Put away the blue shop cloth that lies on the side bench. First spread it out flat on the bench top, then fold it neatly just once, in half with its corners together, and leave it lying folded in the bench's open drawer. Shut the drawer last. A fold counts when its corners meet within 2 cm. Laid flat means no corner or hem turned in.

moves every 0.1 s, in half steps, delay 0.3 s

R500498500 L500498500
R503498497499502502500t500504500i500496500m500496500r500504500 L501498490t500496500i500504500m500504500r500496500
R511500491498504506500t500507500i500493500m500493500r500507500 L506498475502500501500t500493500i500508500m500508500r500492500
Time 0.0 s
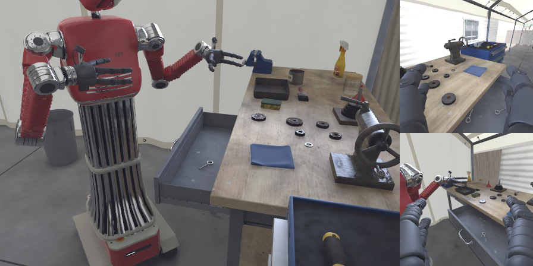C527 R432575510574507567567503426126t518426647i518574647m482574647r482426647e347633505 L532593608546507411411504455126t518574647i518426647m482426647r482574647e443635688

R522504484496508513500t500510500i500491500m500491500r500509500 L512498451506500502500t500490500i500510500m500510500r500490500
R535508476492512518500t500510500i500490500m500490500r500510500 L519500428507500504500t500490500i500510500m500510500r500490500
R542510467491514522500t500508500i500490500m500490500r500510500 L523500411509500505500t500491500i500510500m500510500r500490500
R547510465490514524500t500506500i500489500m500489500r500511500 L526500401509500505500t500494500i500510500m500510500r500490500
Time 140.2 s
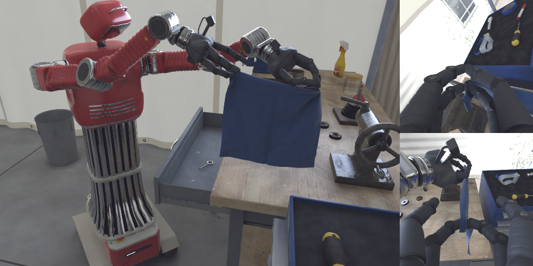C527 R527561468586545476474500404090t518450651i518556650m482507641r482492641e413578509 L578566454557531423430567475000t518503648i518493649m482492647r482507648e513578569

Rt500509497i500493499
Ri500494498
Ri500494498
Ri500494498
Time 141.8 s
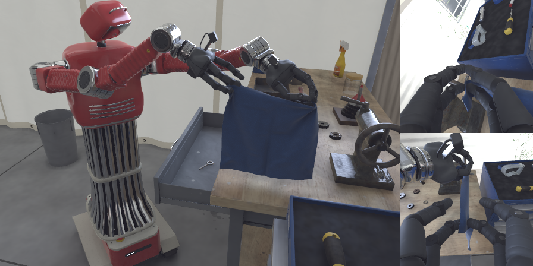C527 R527574468583551478475500403044t518470647i518530647m482507641r482492641e413585508 L577579453555538426431571485000t518503648i518493649m482492647r482507648e513581568

R516560566500486513500e504526506 L516556562526510517500
R515558566500488513500e509524511 L514554559525510514500
R515560566498488512500e510522509 L516558562525510514500
R518560569498486512500e509516511 L518558562526510517500
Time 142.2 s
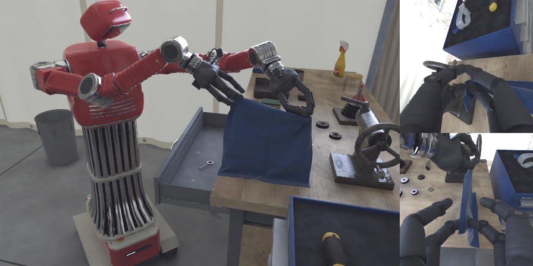C527 R531587480580558484483497402044t518470647i518530647m482507641r482492641e413592507 L580592465546556430423564501000t518503648i518493649m482492647r482507648e519584575

R515558566498486512500e512516514 L516556560526508517500
R513556565497486510500e507516511 L514552559523508514500
R513556565491482501500e500534500 L516554562517510512500
R514556568487476496500 L516554562513510513500
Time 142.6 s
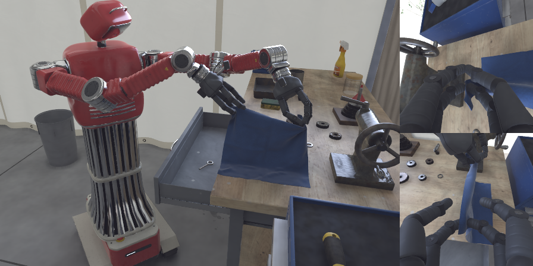C527 R534601494576565491492495400044t518470647i518530647m482507641r482492641e415596509 L583605477533572439417553518000t518503648i518493649m482492647r482507648e522587580

R512556567486474491500 L514554559511508512500
R511554564487474489500 L515548557509508511500
R508556566485474489500 L516550562509510511500
R510552566485474489500 L516550560509510511500
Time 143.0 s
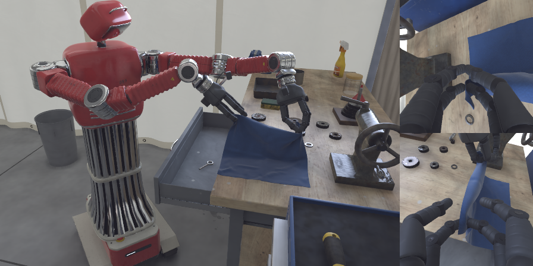C527 R537614508576565497506487401044t518470647i518530647m482507641r482492641e415603511 L586618490523581447415543530000t518503648i518493649m482492647r482507648e525590584

R511554569484472491500 L516554562509510511500
R511550564484472491500 L515548557507508511500
R506538552483476488500 L514536549503506509500
R503530543482476486500e490526499 L509526538499504508500
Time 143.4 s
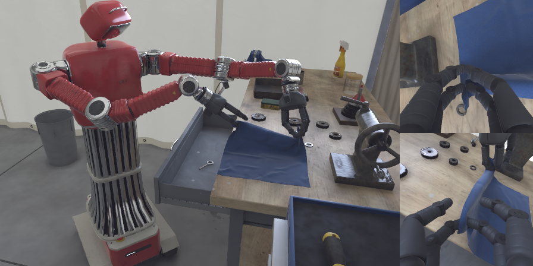C527 R539626522581558505523475406044t518470647i518530647m482507641r482492641e414615512 L590629503512586451414534538000t518503648i518493649m482492647r482507648e528594591

R503526537480476485500 L508522534496502507500
R504522535479478487500 L509520532496502507500
R501522536479478487500 L509520530496502507500
R501518530481480488500 L508516528496502507500
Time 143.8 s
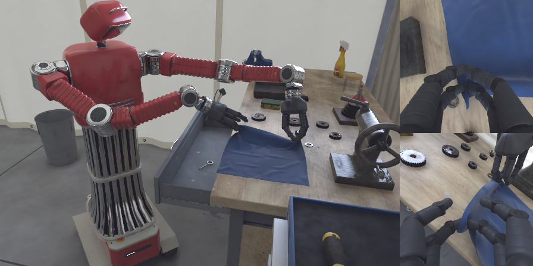C527 R541634533584552513537461416044t518470647i518530647m482507641r482492641e413623514 L592637512505588452413528542000t518503648i518493649m482492647r482507648e530598595

R501514523486484491500 L506512521
R501506515492490493500 L503508516497500503500m500523488
R499500508
R497498503498498499500 L499498504500500500500
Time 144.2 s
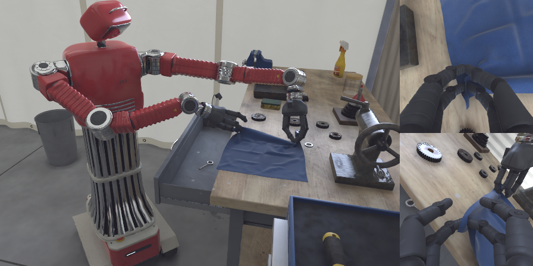C527 R542639539587546518544446429044t518470647i518530647m482507641r482492641e412626514 L594642518500586449413525542000t518503648i518493649m482492647r482507648e531601600

hold
hold
hold
hold
